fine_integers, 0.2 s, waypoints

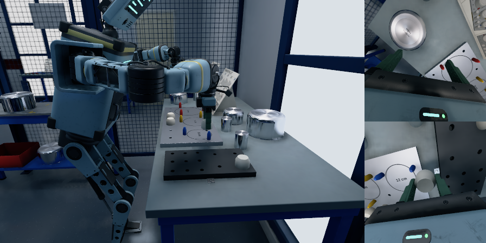R 503 -249 112, 2 -1 -100, -1 -100 1, 48. L 410 464 188, 14 10 -99, 57 -82 0, 110. Base. Camera 361 -1017 406, 4 94 -34, 100 -5 -1
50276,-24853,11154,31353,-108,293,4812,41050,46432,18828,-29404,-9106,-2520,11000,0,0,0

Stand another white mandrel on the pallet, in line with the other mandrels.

46381,-20853,11027,31402,-103,189,3825,41076,46436,18821,-29403,-9107,-2520,11000,-2,-4,0
